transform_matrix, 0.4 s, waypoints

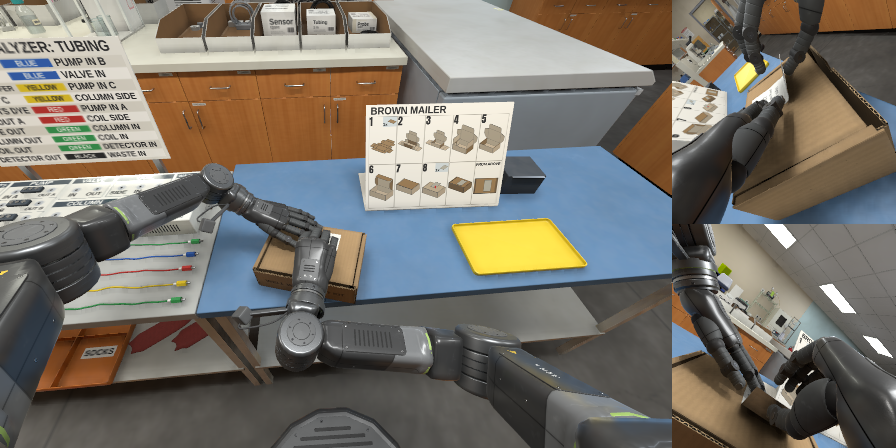R 452 28 919, 74 -12 -66, 65 -10 75, 23, tips 15 27 124, 22 65 126, 4 65 125, -13 65 122, -27 67 109. L 531 109 842, -2 -18 -98, 17 97 -18, 30, tips 55 -104 75, 27 -143 97, 4 -155 100, -18 -144 98, -40 -123 85. Base. Head -3 46. Camera 85 -3 1399, 67 -3 -74, -5 -100 0
right matrix: 0.150 0.653 0.742 0.452 0.989 -0.096 -0.116 0.028 -0.004 0.751 -0.660 0.919; gripper: 0.023; thumb: 0.015 0.027 0.124; index: 0.022 0.065 0.126; middle: 0.004 0.065 0.125; ring: -0.013 0.065 0.122; little: -0.027 0.067 0.109
left matrix: -0.986 0.168 -0.021 0.531 0.169 0.969 -0.182 0.109 -0.010 -0.183 -0.983 0.842; gripper: 0.030; thumb: 0.055 -0.104 0.075; index: 0.027 -0.143 0.097; middle: 0.004 -0.155 0.100; ring: -0.018 -0.144 0.098; little: -0.040 -0.123 0.085
base: 0.000 0.000 0.000
head: -0.050 0.801

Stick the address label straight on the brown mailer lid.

right matrix: 0.150 0.720 0.678 0.449 0.989 -0.106 -0.106 0.029 -0.005 0.686 -0.728 0.913; thumb: 0.013 0.026 0.124; index: 0.022 0.066 0.126; middle: 0.004 0.064 0.126; little: -0.028 0.067 0.109
left matrix: -0.986 0.165 -0.024 0.530 0.166 0.977 -0.137 0.114 0.000 -0.139 -0.990 0.833; gripper: 0.015; thumb: 0.055 -0.103 0.075; index: 0.027 -0.143 0.098; middle: 0.004 -0.137 0.117; ring: -0.017 -0.141 0.102
head: -0.052 0.800
